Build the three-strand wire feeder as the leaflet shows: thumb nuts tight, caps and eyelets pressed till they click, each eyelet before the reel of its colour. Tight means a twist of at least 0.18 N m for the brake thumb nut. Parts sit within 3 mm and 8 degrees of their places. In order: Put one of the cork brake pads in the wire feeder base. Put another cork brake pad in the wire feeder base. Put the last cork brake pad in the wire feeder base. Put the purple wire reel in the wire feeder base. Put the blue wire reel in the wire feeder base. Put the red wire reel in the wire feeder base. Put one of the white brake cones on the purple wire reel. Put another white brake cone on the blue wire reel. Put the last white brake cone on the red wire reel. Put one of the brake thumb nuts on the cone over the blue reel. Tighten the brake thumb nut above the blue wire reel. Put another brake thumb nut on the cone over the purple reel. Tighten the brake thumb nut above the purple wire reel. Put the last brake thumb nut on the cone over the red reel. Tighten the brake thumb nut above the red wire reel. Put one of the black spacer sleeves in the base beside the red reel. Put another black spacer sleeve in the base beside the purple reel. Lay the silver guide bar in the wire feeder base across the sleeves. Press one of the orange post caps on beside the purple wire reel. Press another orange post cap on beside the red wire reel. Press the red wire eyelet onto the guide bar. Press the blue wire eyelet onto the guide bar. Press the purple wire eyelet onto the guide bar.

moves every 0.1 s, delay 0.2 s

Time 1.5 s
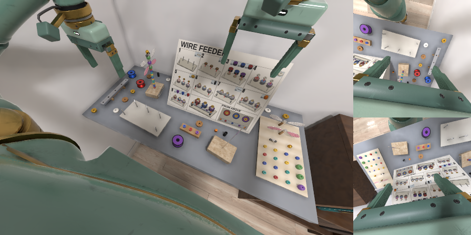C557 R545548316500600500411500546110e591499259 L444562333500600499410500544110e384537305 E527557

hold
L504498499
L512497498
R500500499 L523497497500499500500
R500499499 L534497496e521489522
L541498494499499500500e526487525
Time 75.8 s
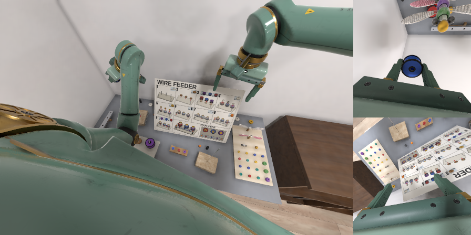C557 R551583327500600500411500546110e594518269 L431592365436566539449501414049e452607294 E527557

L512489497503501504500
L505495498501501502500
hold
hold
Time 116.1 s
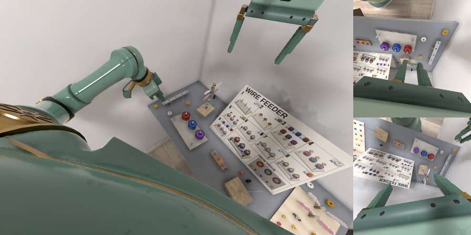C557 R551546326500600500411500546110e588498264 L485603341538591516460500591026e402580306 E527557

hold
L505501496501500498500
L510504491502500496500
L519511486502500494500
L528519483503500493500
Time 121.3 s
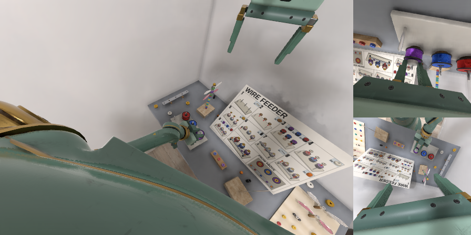C557 R551546326500600500411500546110e588498264 L533648317570565530460501592034e429612271 E527557

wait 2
E492500
E468501
E435501
E403502
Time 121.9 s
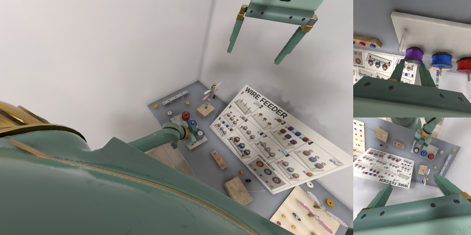C557 R551546327500600500411500545110e588498264 L532648317570565530460501591038e428612271 E526557

E384502
E382502
E399502
E432501
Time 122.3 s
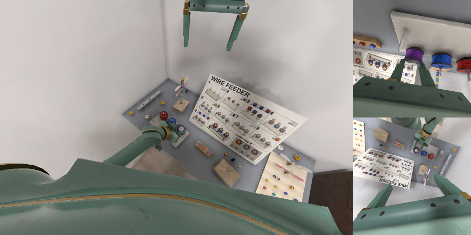C558 R515546338500600500401500512110e571498292 L501648323556565552431501572038e419612244 E506558

hold
hold
hold
hold
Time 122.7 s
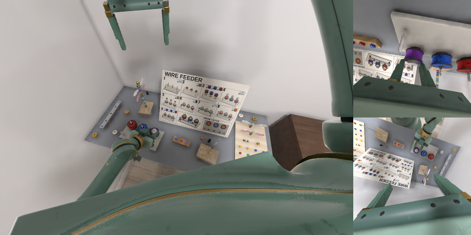C558 R477546336500600500403500477110e545498313 L469648317534565568410501544038e420612215 E486558

hold
hold
L500492500
L499485499
L493486497497500502500
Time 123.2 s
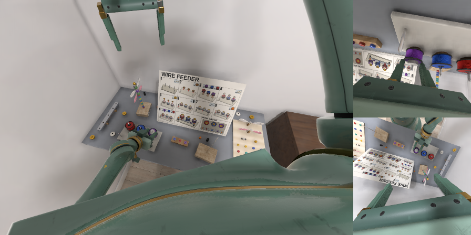C558 R475546336500600500403500475110e544498314 L468648317533565569409501542038e420612213 E485558

L486491494494500503500
L473494495491500504500
L460497496488500506500
L452498498486500507500
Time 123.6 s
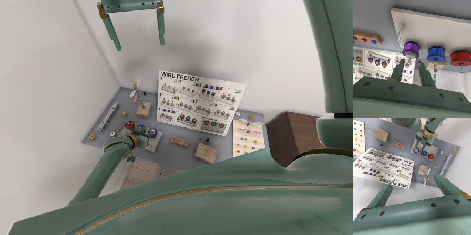C558 R475546336500600500403500475110e544498314 L463642315531570565409501542038e418611214 E485558

L448499500485500507500
L447500500485500507500
L447500500485500507500e475484518
L447501499485500507500
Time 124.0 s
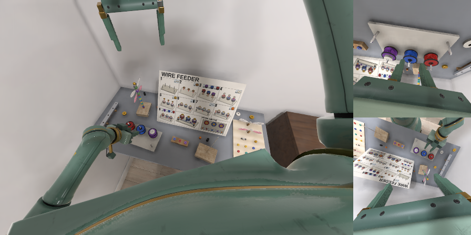C558 R475546336500600500403500475110e544498314 L442642315523584549409500542038e405606220 E485558

L446500498485500507500
L446499498485500507500
L447498497485499507500
L449498497485499507500
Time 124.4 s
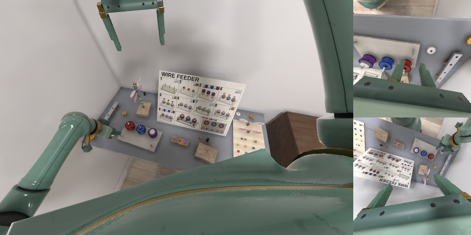C558 R475546336500600500403500475110e544498314 L419642314514595529409500542038e395598228 E485558

L452497498486500507500
L459497499488500506500
L468498499491500504500e498492515
L478499499494500503500
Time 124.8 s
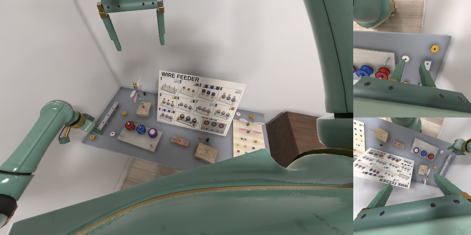C558 R475546336500600500403500475110e544498314 L397641313504600509409500541038e388590236 E485558

L486500499496500503500
L493499499
L498500499499500501500
hold
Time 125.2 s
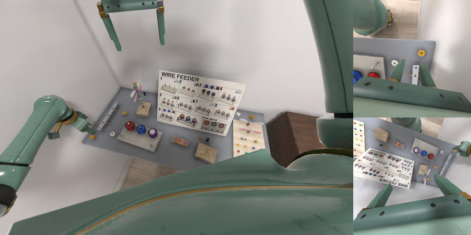C558 R475546336500600500403500475110e544498314 L389641313501600500409500541038e387587241 E485558

hold
hold
R499501498499500501500 L500499500
R497504494497500502500
R494508489494501503500
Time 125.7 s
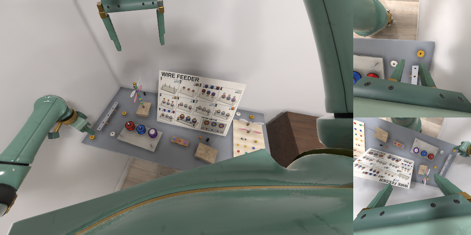C558 R475546336500600500403500475110e544498314 L388641313500600499409500541038e387587241 E485558

R490512483490502505500e502511506
R487515477486503508500e504515509
R485515471482504509500e506521511
R483514465478506510500e507526512
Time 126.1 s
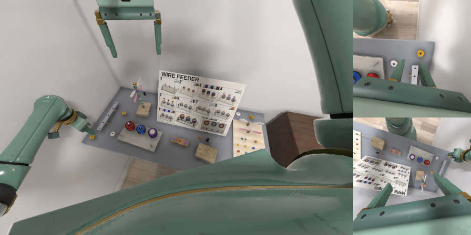C558 R472550330494599488403491478110e544501316 L388641313500600499409500541038e387587242 E485558

R481511459474508511500e508531513
R480505456470510512500e510534513
R480497454465512511500e511540513
R483488455460513509500e511545511
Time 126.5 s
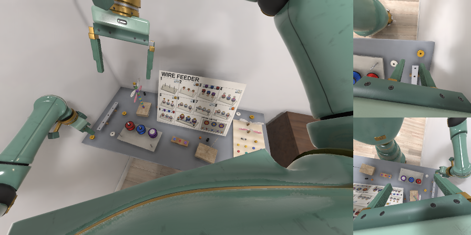C558 R464555315476587458404472494110e547511320 L388640313500600499409500541038e387587241 E485558

R485477459455515508500e513550509
R489468468450517505500e516553506
R494460479446516502500e520555501
R500455494442515499500
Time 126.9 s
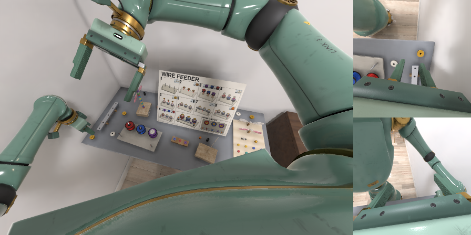C558 R456548297455545423411469534110e552529325 L388640313500600499409500541038e387587241 E485558

R505454511438513495500
R511458528435511493500
R516467544434509492500
R520479558433507491500e528557475
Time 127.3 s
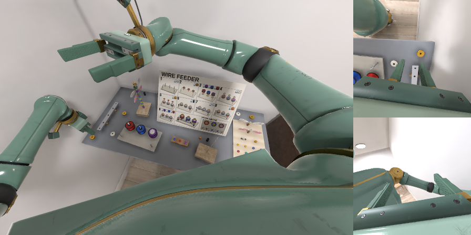C558 R456530297437478425422518560110e560553324 L388641313500600499409500541038e387587242 E485558

R523494567434506491500e527555469
R527510571436507491500e528549466
R530523569441507491500e528541464
R533534562446507491500e526534464
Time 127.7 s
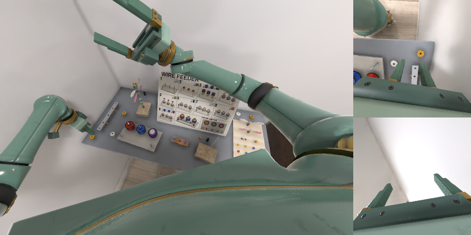C558 R465524323425438479434573521110e572575314 L388641313500600499409500541038e387587241 E485558

R535542553450508492500
R538549544453509492500
R540553534456508492500
R542555524458508493500
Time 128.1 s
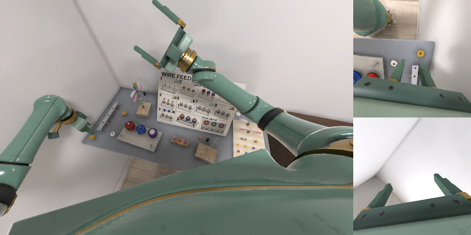C558 R480540348418454533444575466110e584589300 L388641313500600499409500541038e387587242 E485558

R544556515460509494500
R544556506462509494500
R543553498465508493500e520505470
R542549492468508493500e518503471
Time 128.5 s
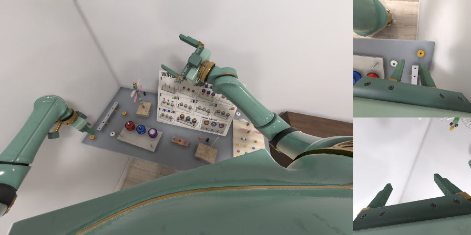C558 R498564356420491560444549433110e594596285 L388641313500600499409500541038e387587241 E485558

R540545487471508493500e516501473
R538539483474508493500e515499476
R536534481477508492500e514497479
R532530481480507492500e512496482
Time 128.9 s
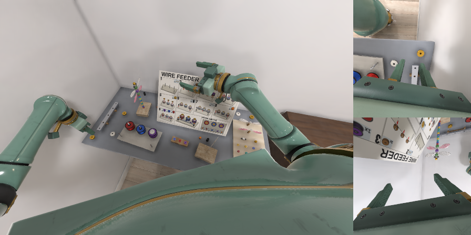C558 R516584352428528564439520423110e602597272 L388641313500600499409500541038e387587242 E485558

R529525481482507493500e511496484
R526520482485506494500e510496487
R522516484488505494500e509496489
R518512487491504495500e507496492
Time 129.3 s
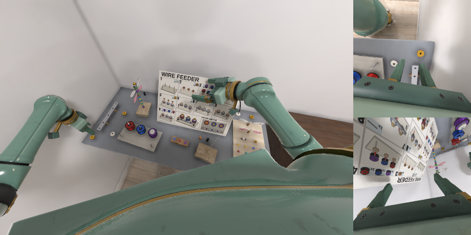C558 R529596343439552559432504426110e608596263 L388641313500600499409500541038e387587242 E485558

R514509491493503496500e505497494
R509505494496502497500e503498497
R504502496498501498500e502498499
hold
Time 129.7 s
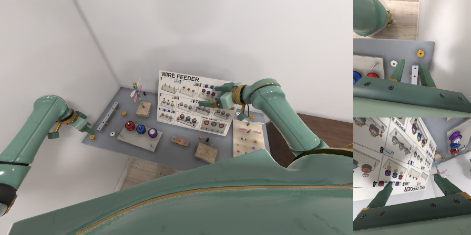C558 R536601338445563555429499430110e611594259 L388640313500600499409500541038e387587242 E485558

R500500500
hold
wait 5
R507497495499500500460
R517495492499501499460
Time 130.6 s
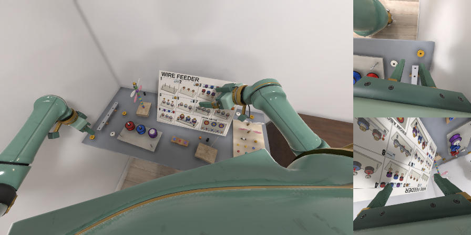C558 R537601338446564555428500430110e611594259 L388641313500600499409500541038e387587242 E485558

R531497490498503497460
R542501491496505496500e519482476
R550507493494507495500e515484473
R552513494493507494500e511487473
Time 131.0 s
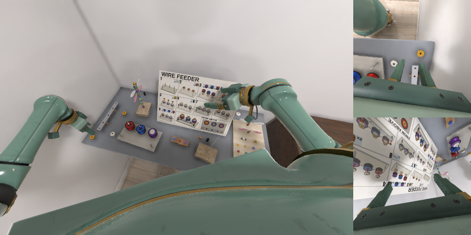C558 R544600335449566555427500432110e617589254 L388641313500600499409500541038e387587242 E485558

R551517494493507494464
R549521495494507495500
R546527495494507495500
R543531496493507495500
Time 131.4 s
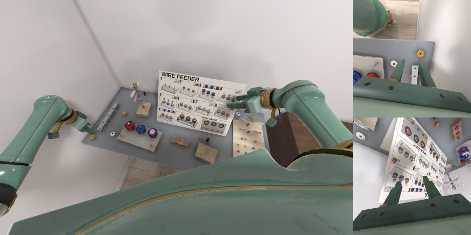C558 R566605332459575552421499439044e622583243 L388641313500600499409500541038e387587242 E485558

R541533504493507495500e498502497
R539533513493507495500e499504509
R534530523493506495500
R530528529494506496500
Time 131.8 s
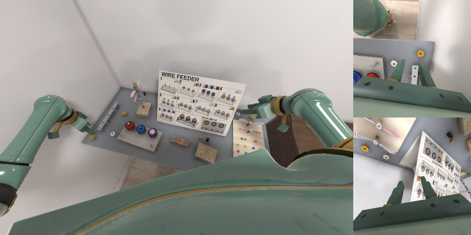C558 R584618331469582548415499447045e621583237 L388641313500600499409500541038e387587242 E485558

R524532531494506496500
R518538529493507496500e493508536
R511541526493507496500e486514534
R504542522494506496500
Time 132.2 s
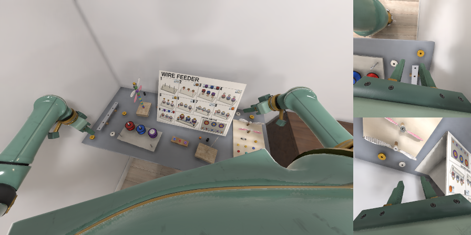C558 R596629341477587543411499454045e622583249 L388640313500600499409500541038e387587242 E485558

R500537517495505497500
R498530511496504498500
R498522507497503498500
R498515504498502498500
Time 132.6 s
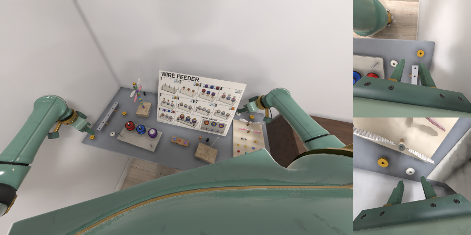C558 R600649352485593535407499463045e615589262 L388640313500600499409500541038e387587241 E485558

R499507502
hold
hold
R500504499
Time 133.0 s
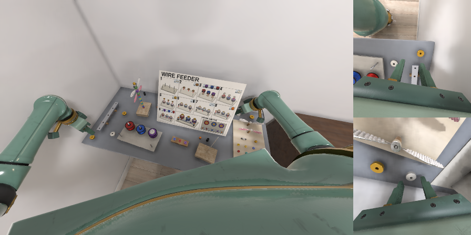C558 R600656355488594532406500466045e611592267 L388640313500600499409500541038e387587241 E485558

R501508498
R500508499501501500500
R500506499
R500504499500500500500
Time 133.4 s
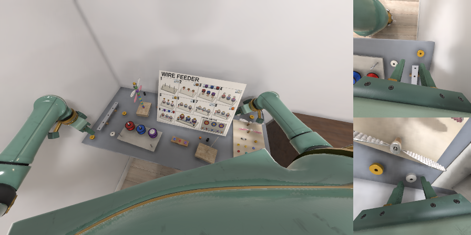C558 R600658354488594532406500466045e611592266 L388640313500600499409500541038e387587242 E485558

hold
hold
R500500500500500500460
R500500500500500500460
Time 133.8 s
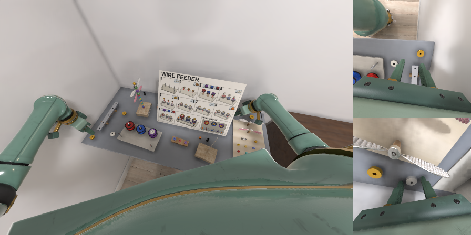C558 R600660354488594532406500467045e610593266 L388640313500600499409500541038e387587242 E485558

R500500500500500500460
R500499499500500500490
R500498499500500500490
R500492498500500500490
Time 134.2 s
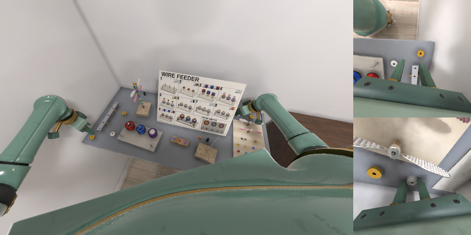C558 R600660354488594532406500467026e610593266 L388640313500600499409500541038e387587242 E485558

R501483496500501500500
R503472492500502500500
R504463487500503500500e518486486
R502456483500503501500e520481484
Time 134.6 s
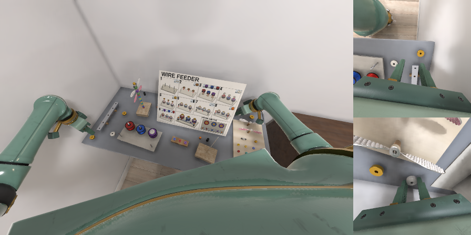C558 R600656353489594533406500467026e612592265 L388640313500600499409500541038e387587241 E485558

R500454483500503501500e521478485
R499470489
R499490496499500500500
hold
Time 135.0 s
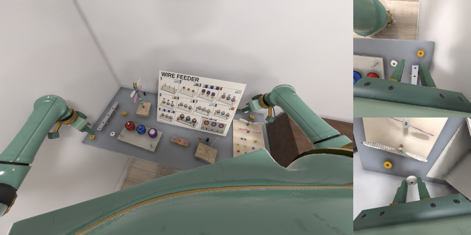C558 R601638347490594534404500472026e620584258 L388641313500600499409500541038e387587242 E485558

hold
R499479492500502500500
R496459485500504500500
R489453481499504500500e514479492
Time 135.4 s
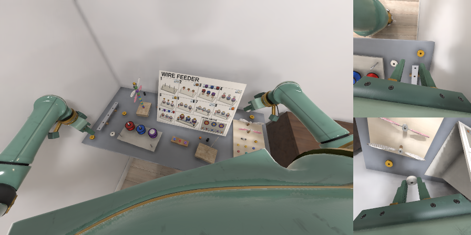C558 R600636346490594533404500472026e622582258 L388641313500600499409500541038e387587241 E485558

R482457481499505500500e511481496
R473466483499505500500
R465475486499504500500
R457488490500503500500
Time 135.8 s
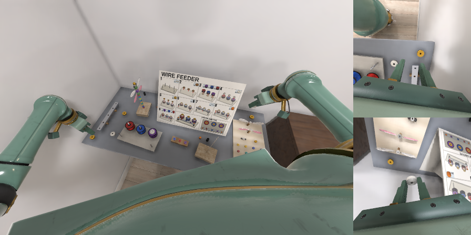C558 R596618339493594534402500478026e627574254 L388641313500600499409500541038e387587242 E485558

R450499493500502501500e501484531
R448504495500502501500e494495536
R449506495500503501500e483515534
R447506494500503501500e472533531
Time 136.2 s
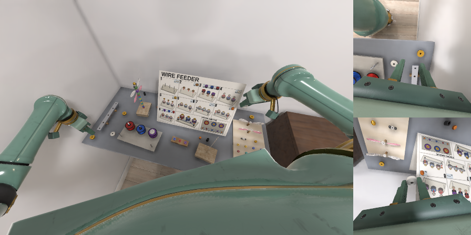C558 R578612335495594534401501484026e630566263 L388641313500600499409500541038e387587242 E485558

R445503493500503501500e464539531
R445500494500502501500e458536533
R445497496500502501500e455529534
R446495495500503501500e453522534
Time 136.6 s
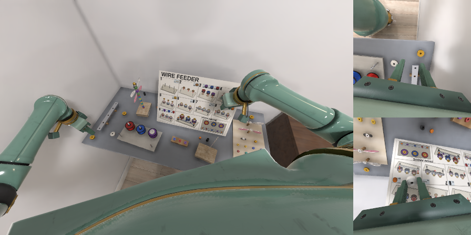C558 R555615332496594534401500489026e619577278 L388641313500600499409500541038e387587242 E485558

R448494494500503500500e453514533
R449492493500503500500e454504535
R448490493500503501500e457489540
R448493493500504501500e459478542
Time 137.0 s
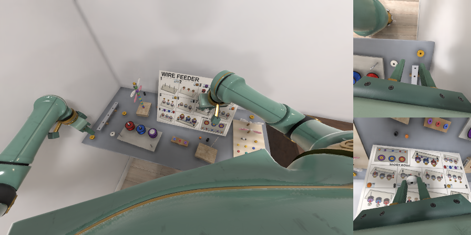C558 R532613330497594534400500493026e599587292 L388640313500600499409500541038e387587242 E485558

R449498494500504501500e457475537
R449503493499504501500e454481528
R449508493499504501500e451489518
R450512493500504501500e450500507
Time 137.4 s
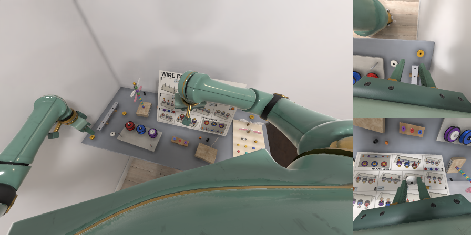C558 R509610328500594535400500498026e580579310 L388641313500600499409500541038e387587241 E485558

R451515493500504501500e451508497
R452519493499504502500e452513490
R453522494499504502500e454514485
R454526494500504501500
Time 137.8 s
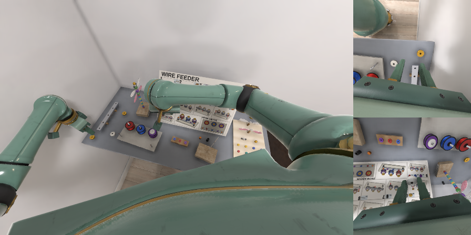C558 R487615325502594535400501504026e557578314 L388640313500600499409500541038e387587241 E485558

R454528494500504501500
R456529494500504502500
R458528496500504502500
R466527498500504502500
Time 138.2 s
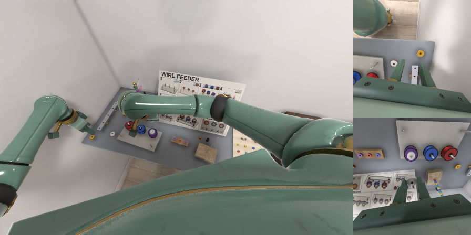C558 R467626323505594534401501511026e537582307 L388641313500600499409500541038e388587242 E485558

R475525500500503502500
R486520502500502502500
R494514502
R498508501
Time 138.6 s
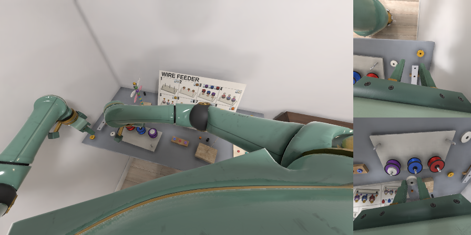C558 R452637323507594534401501517026e521582299 L388641313500600499409500541038e388587242 E485558

hold
hold
hold
R500501500500501500500
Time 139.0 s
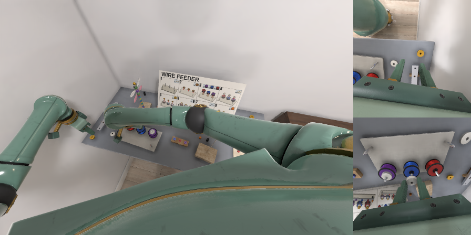C558 R450641323506594534402499518026e519582298 L388641313500600499409500541038e388587242 E485558

R499502501
R499503501
R499502500
R500502500
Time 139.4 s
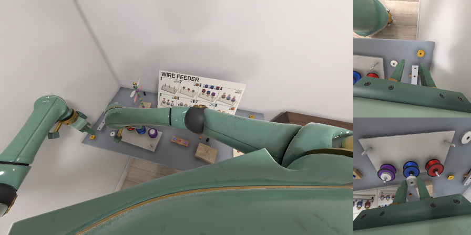C558 R450642324506594534402500519026e519582297 L388641313500600499409500541038e388587242 E485558

R500502500
hold
hold
R501506500
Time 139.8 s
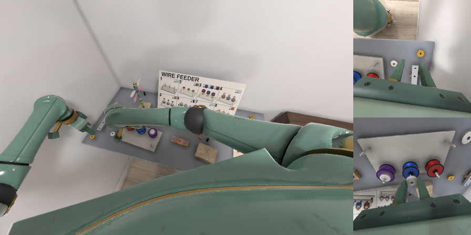C558 R450643324506594534402499518026e518582297 L388641313500600499409500541038e387587242 E485558

R501511499
R501516499
R499513500
R500509500
R500505500500500500515
